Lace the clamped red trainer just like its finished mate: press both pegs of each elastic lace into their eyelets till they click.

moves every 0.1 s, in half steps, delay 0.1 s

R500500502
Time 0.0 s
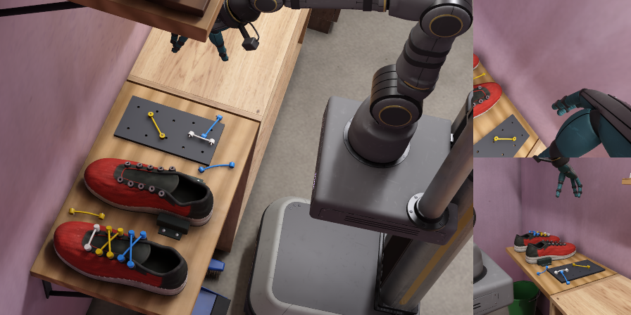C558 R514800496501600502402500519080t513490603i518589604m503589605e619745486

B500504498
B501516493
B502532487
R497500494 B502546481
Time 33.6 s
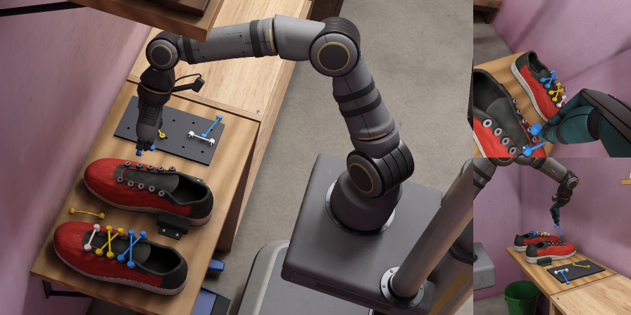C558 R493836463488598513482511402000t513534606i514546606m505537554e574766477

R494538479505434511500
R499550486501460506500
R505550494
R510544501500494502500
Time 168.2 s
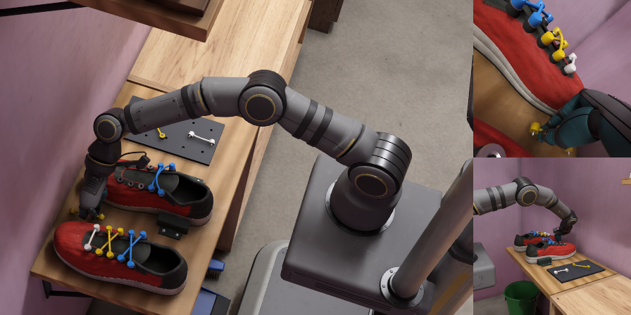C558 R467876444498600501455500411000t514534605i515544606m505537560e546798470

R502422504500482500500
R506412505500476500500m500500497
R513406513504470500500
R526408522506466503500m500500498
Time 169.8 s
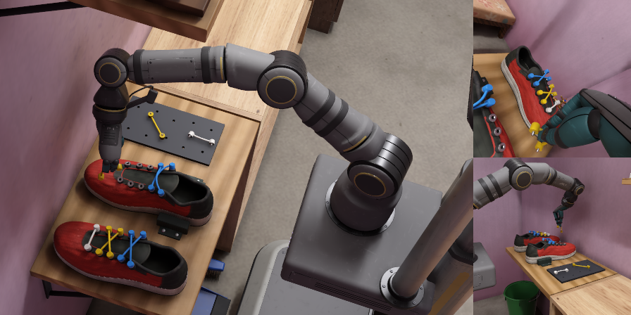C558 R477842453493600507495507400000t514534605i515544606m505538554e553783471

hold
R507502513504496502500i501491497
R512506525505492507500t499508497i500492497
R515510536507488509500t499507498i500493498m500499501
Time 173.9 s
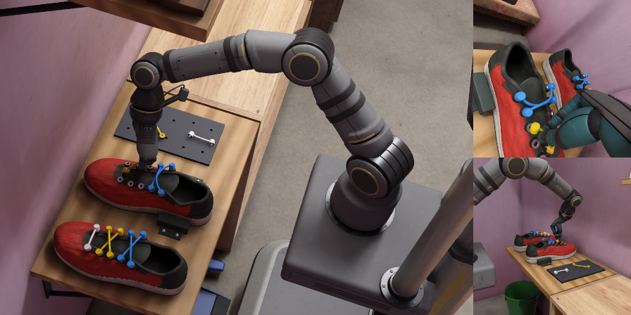C558 R493855466486598513505514401000t513533605i514544606m505537559e564775478

hold
hold
hold
hold
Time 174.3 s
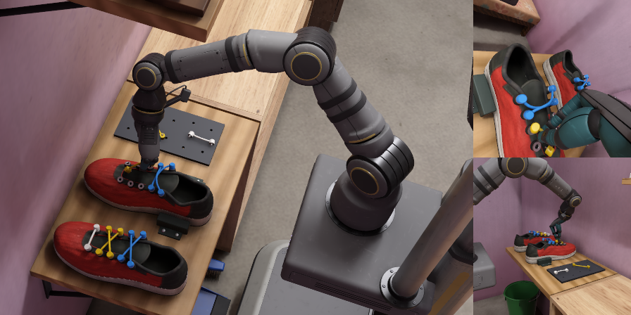C558 R494855466486598513505514401000t513533605i514544606m505537559e564774478

R500500504
R500502504
R500506504
R500508500
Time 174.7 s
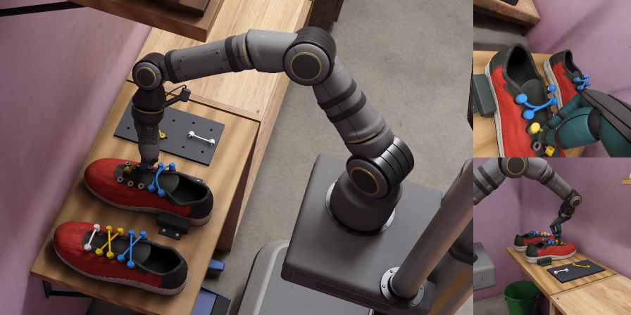C558 R494855466486598513505514401000t513533605i514544606m505537559e564774478

hold
R500504500
hold
hold
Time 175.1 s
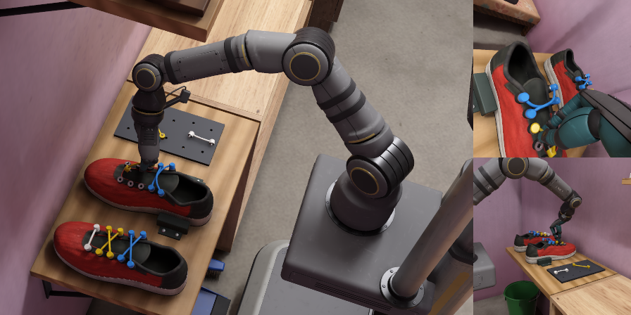C558 R494857466486598513505514401000t513533605i514544606m505537559e564775478

hold
hold
hold
R500494502
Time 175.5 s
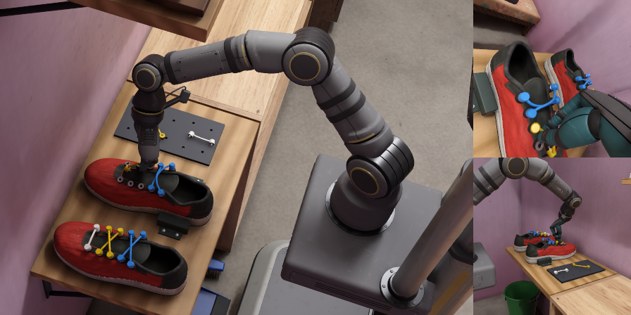C558 R494857466486598513505514401000t513533605i514544606m505537559e564775478

R499490506
hold
R497498506
R498504502
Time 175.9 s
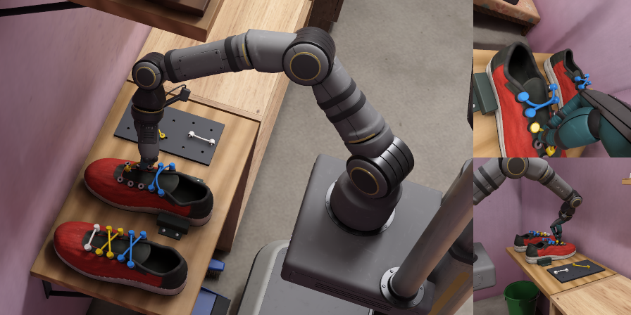C558 R493856467486598513505514401000t513533605i514544606m505537559e564775478

R500508500
R500506498
hold
hold
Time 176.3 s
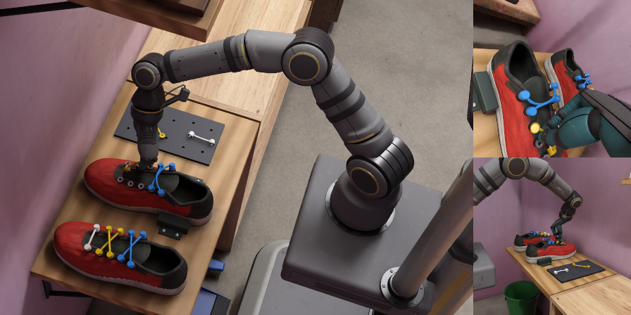C558 R493857467486598513505514401000t513533605i514544606m505537559e564775478

hold
hold
R500500498
R503502494
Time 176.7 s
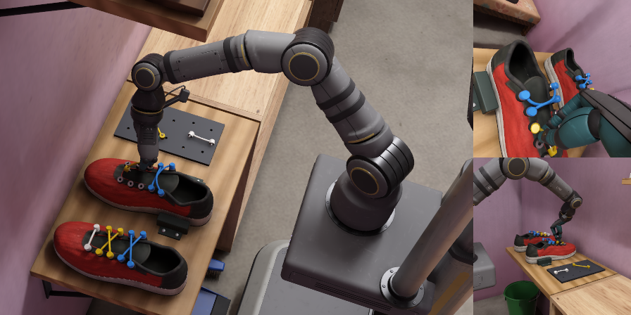C558 R493857466486598513505514401000t513533605i514544606m505537559e564775478

hold
hold
hold
hold
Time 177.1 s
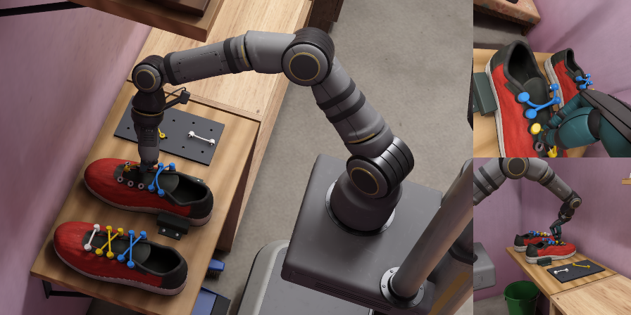C558 R494857466486598513506514401000t513533605i514544606m505537559e564775478

hold
Rt500505499i501496499
R500500500t500500499i500501500m500500501
Rt500494499i499507500m500500503
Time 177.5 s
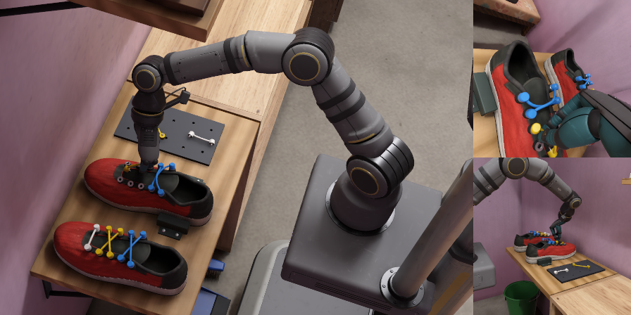C558 R494857466486598513506514401000t513533605i514545606m505537559e564775478

Rt499492499i498510500
R500498500t499493499i498512500
R500498500i499507498
Rt500498500i500502499
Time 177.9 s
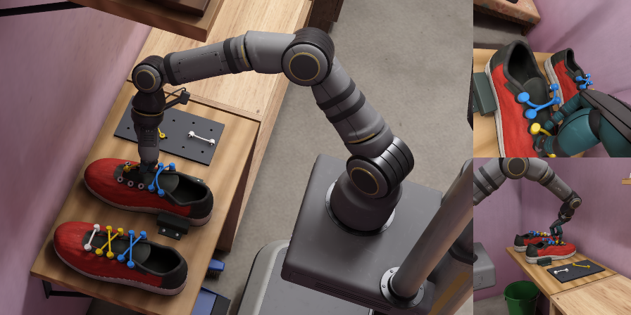C558 R494857465486598513506514401006t512526604i513553606m505537562e564775478

hold
Rt500501500
R500496500
hold
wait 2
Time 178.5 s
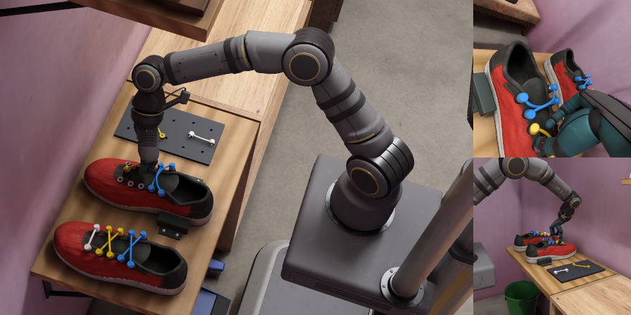C558 R494857465486598513506514401007t512526604i513554605m505537562e564775478

hold
R500484502
R500472502500504500500
R500468502502522498500
R502476504503548494500
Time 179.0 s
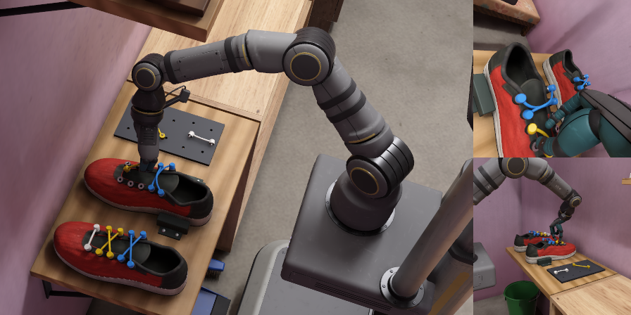C558 R493855465486598513505514401007t512526604i513554605m505537562e564774478

R499486508503574492500
R499492510503594492500
R499496512501604492500
R499496514501608490500
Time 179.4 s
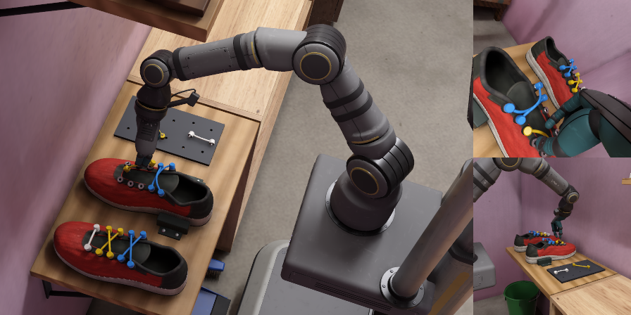C558 R493852466493598518478516404007t512526604i513554605m505537562e568769475

R501496516499608490500
R501496516497604490500
R501496514497594494500
R501498514496578496500
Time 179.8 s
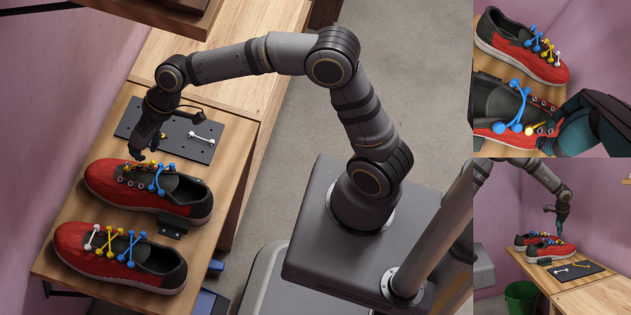C558 R493851468512598516422519440007t512526604i513554605m505537562e572763468

R499498510498550498500
hold
hold
hold
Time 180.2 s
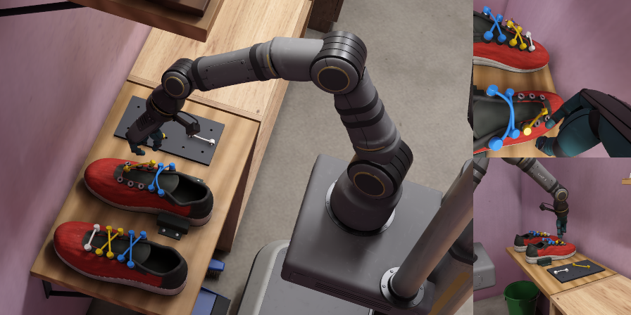C558 R492851469519598508407520471007t512526604i513554605m505537562e573761464

hold
R520504498498500502500
R539508496498500504500
R543514494
R531516493498500504500
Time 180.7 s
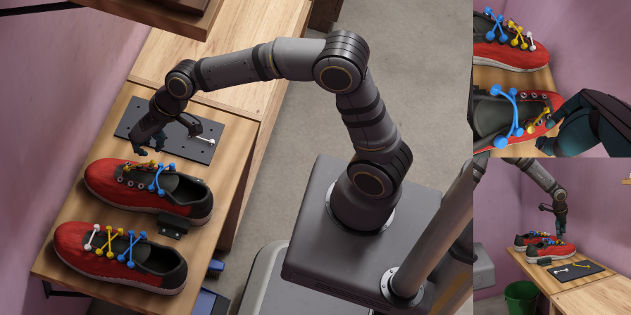C558 R494851469518598508406519471007t512526604i513554605m505537562e575760463

R513518495498500504500
R500514498497500508500
R492510499497500512500
R490506501495500516500
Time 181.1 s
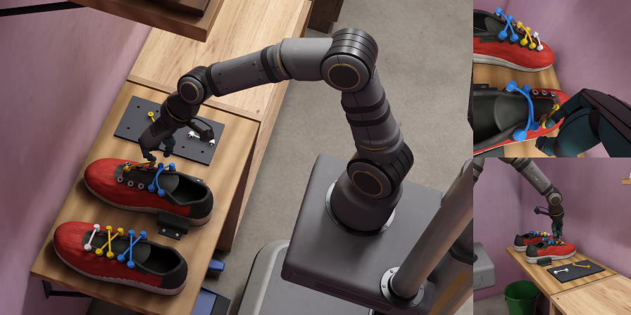C558 R498854468515599507406516471007t512526604i513553605m505537562e578759464

R490506499495500514500
R494506501495500510500
R498506500497500506500i499504501
Ri499505501
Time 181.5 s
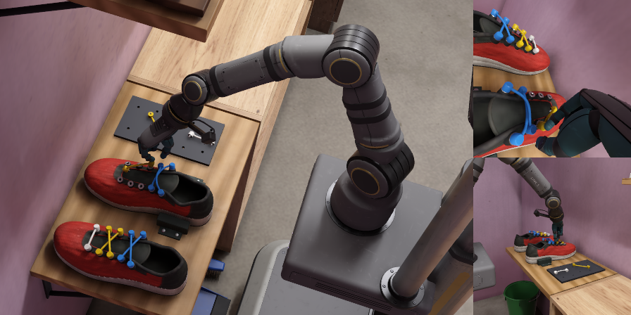C558 R496855468507600504405508471005t512526604i513550604m505537562e579759466

R502500500i499506501
R500496502i499507502
R500496504i499507502
hold
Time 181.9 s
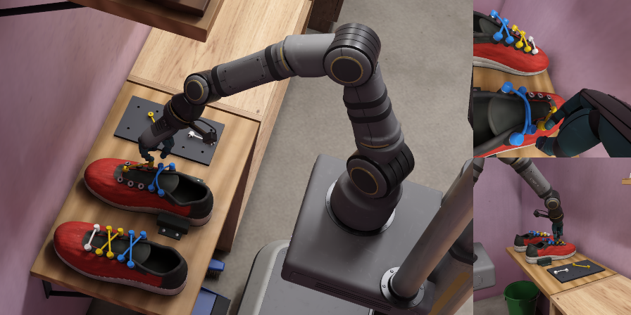C558 R496854468506600504405507471006t512526604i513552605m505537562e579759467

R500504500
R502508498
R502512496
R503514494i500499500
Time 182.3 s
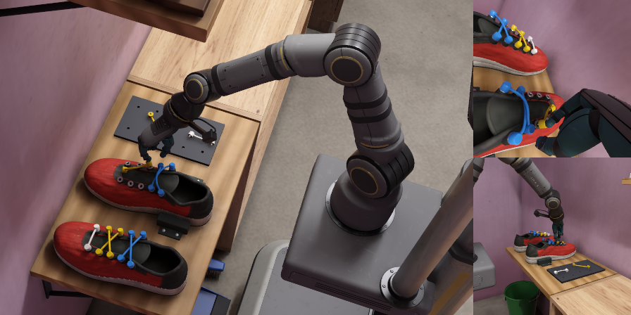C558 R496854468506600504405507471009t512526604i512557606m505537562e579759467

R501514494i500497499
R499514494i500496499
Ri501495499
R501514494i501495499
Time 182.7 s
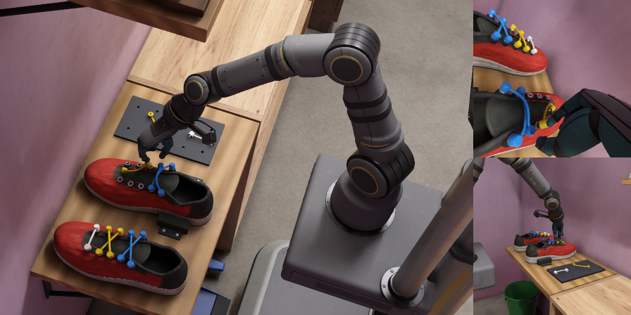C558 R496855468505600504404506471009t512526604i512557606m505537562e579759467

R504514496i501495499
R506516497i501495500
R508516499i501495500
R510518497i501494500
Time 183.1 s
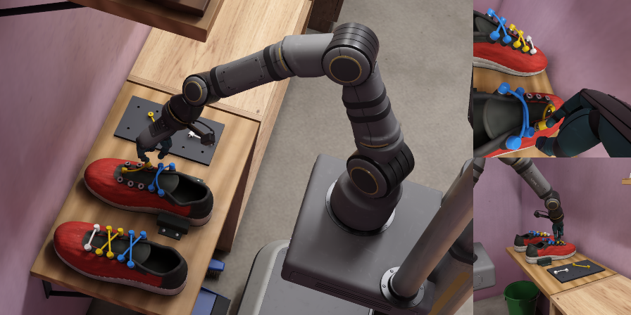C558 R495855468505600504404505471008t512526604i512556605m505537562e579759467

R508520497
R507522495i501493499
R505522494i501492498
hold
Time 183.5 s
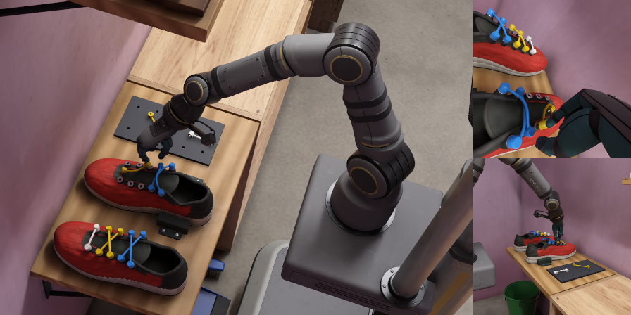C558 R495855468504600504404505471008t512526604i512556606m505537562e579759468

Ri501492498
hold
Ri501492498
hold
R508516497
R510510499i501491498
R510502501
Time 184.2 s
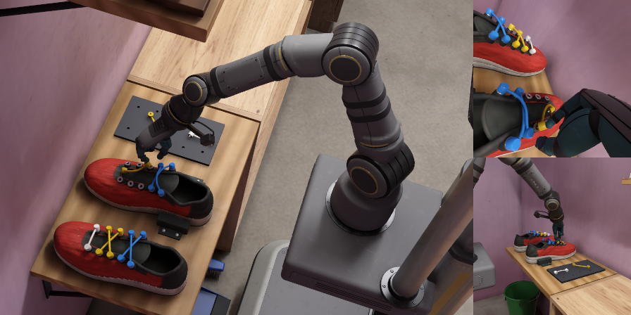C558 R495855468504600504404505472007t512526604i512554605m505537562e579759468

R508496503i502490498
R508492505
R502490504i500497499
R502492504i499505501
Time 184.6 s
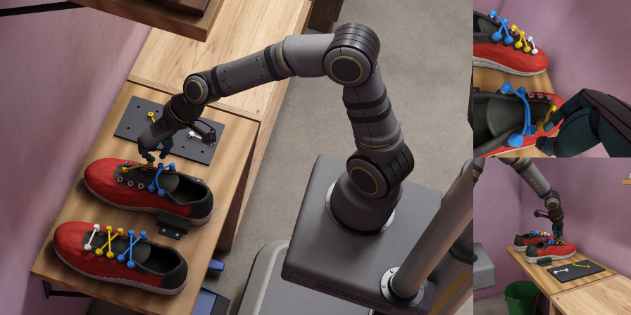C558 R496855468506600504405507471003t512526604i514546604m505537562e579759467

R502500500i499507501
R502506500
R500510498i499504501
R500512496
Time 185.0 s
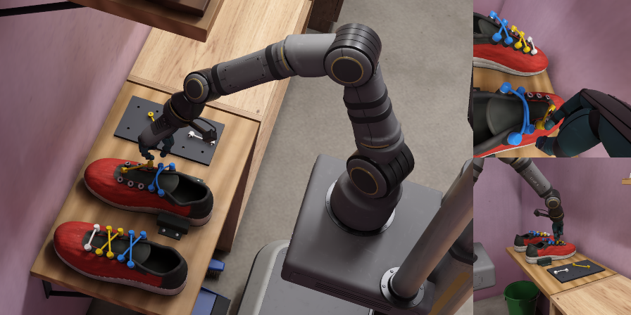C558 R496854468506600504405507471005t512526604i513551604m505537562e579759467

R500512496
R502512496
R502512498
Ri499505501
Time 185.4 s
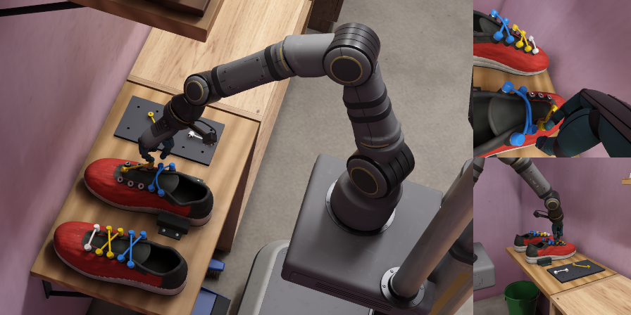C558 R496855468506600504405507471005t512526604i513549604m505537562e579759467

R502512498i499506502
Ri499507502
R502514496i499508502
R500516496i499509502
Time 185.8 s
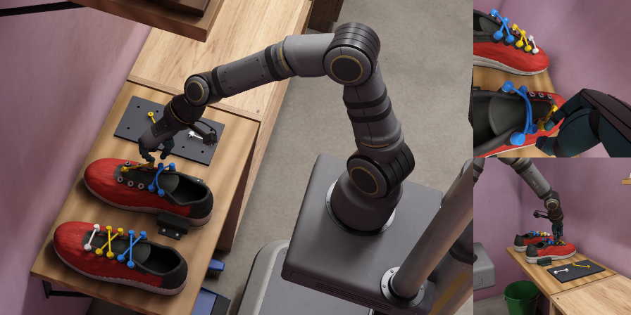C558 R496855468505600504405506471004t512526604i513549604m505537562e579759468

R499518494
Ri498511503
Ri498512503
Ri498514503
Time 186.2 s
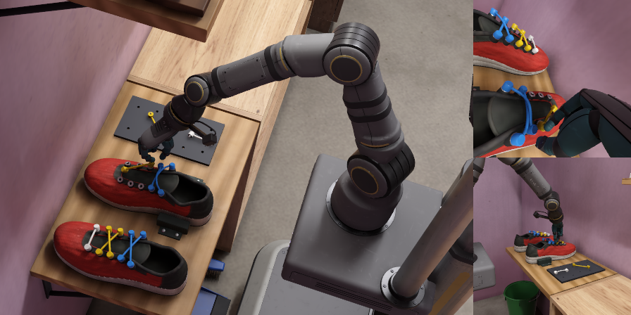C558 R496856468505600504404506471004t512526604i514548603m505537562e579759468

Ri498515503
Ri498517503
Ri497518504
Ri497519504
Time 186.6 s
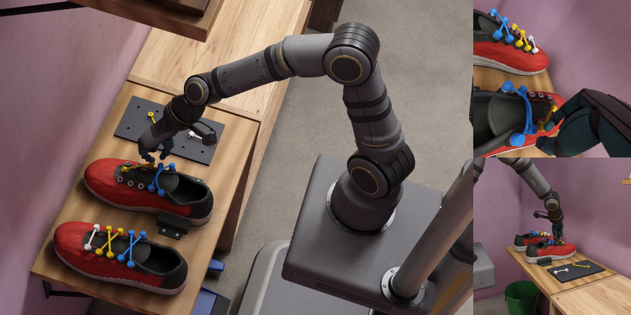C558 R496856468505600504404506471004t512526604i514548603m505537562e579759468

R500510496i497520503
R498504498i497521503
R498496502i497521503
R496492504i498519502
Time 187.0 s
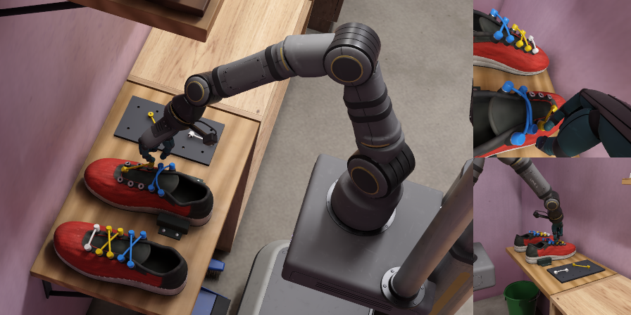C558 R497855468505600504405506471004t512526604i513549604m505537562e579759467

R498490504i499506500
R498488504i501490498
R498496502i502486498
R498502500i501488498
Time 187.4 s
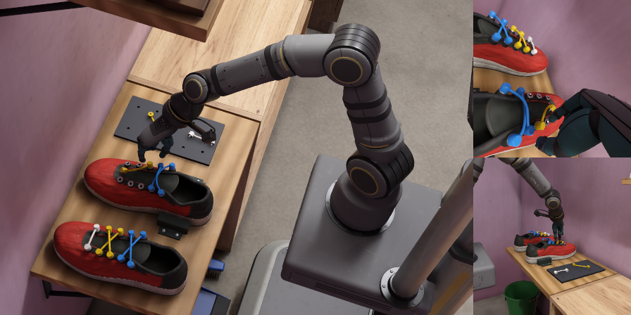C558 R496854468506600504405507471013t512526604i511565607m505537562e579759467

R498508498i501494499
R500510498
R500512498
R500510498
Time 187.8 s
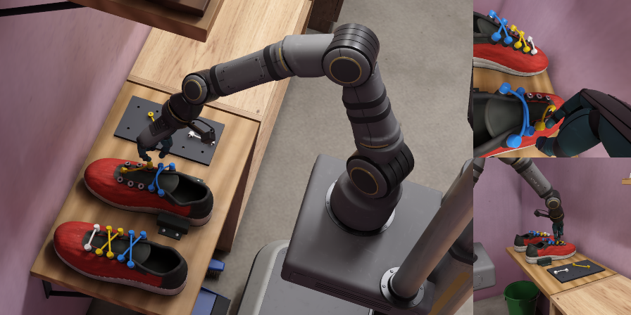C558 R496855468506600504405507471007t512526604i513554605m505537562e579759467

R500508498
R500508498
R500510498i500500501
R500510498
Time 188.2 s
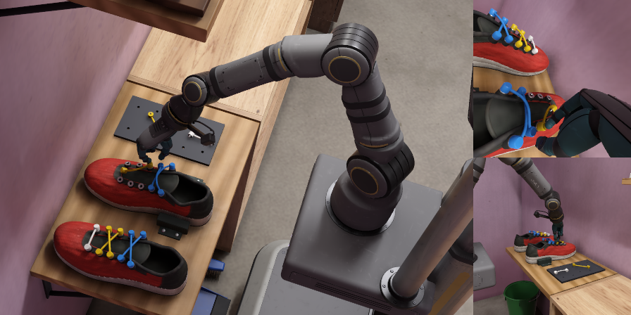C558 R496855467506600504405507471006t512526604i513553605m505537562e578759467

R500512496
R502514496i499503501
hold
R504516496i499505501
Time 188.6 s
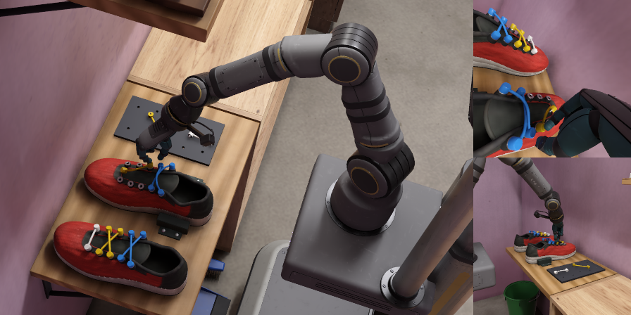C558 R495855467505600504404506471005t512526604i513550605m505537562e578759468

hold
Ri499506501
Ri499506502
Ri499507502
hold
R504516496i499508502
R504512498
R506506501i499509502
R504498502
R499490506
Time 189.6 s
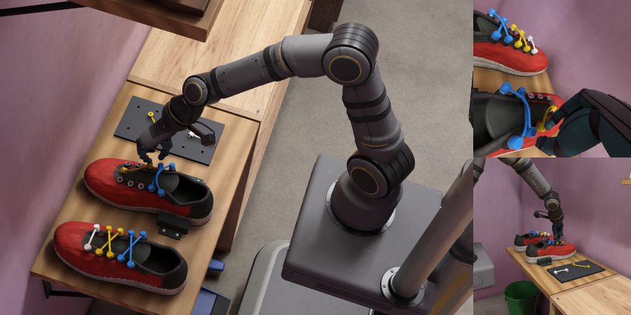C558 R496855467505600504405506471006t512526604i513552605m505537562e578759468

R489484507i499507501
R477482508i499502500
R475486506i500496499
R482492504i501494499
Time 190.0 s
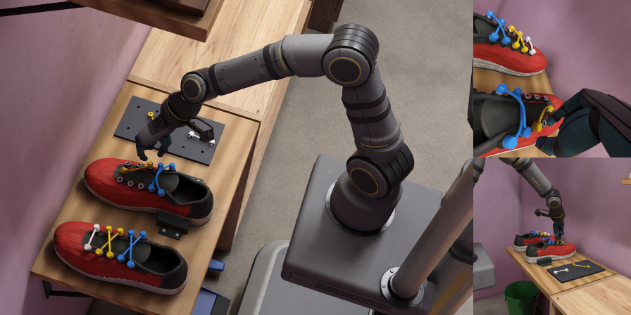C558 R495853468506600504405507471009t512526604i512559607m505537562e578759467

hold
R498498502
hold
hold
R496500498500526500500
